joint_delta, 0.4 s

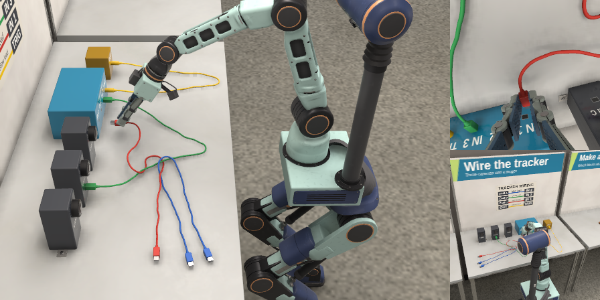R joints -9 11 -17 111 16 27 -20, 598 -42 926, 55 1 -84, -1 100 0, 15. Torso joints 191. Base. Camera 365 1360 1988, -4 -76 -65, -100 4 2

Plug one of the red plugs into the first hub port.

R517529503459515509489485
